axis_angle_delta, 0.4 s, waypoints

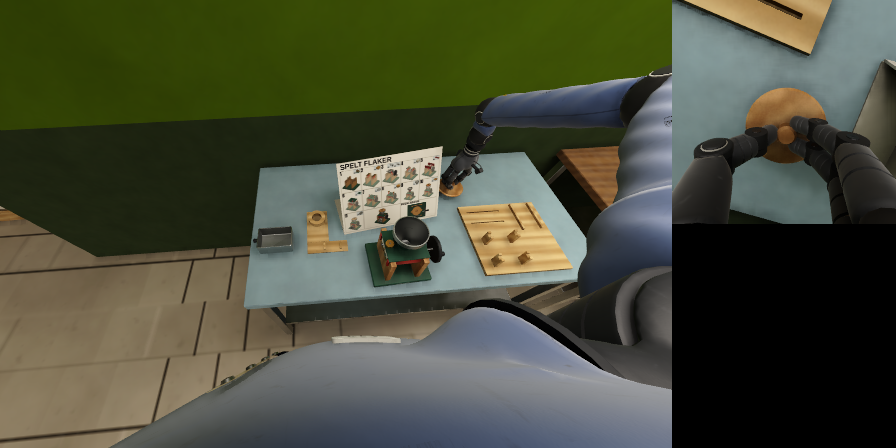R 774 -698 43, 0 0 -100, -18 98 -1, 13, tips 0 -19 176, 15 17 178, -15 17 178. Base. Camera 126 -25 895, 53 -11 -84, -20 -98 -1

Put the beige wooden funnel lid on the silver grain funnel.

position: -9.3 1.2 11.1; rotation: 0.15 0.99 -0.03 0.4; gripper: 0.1; thumb: 0.0 1.3 -0.5; index: 0.0 -1.1 -0.4; middle: 0.0 -1.0 -0.4
base: 0.0 0.0 0.0
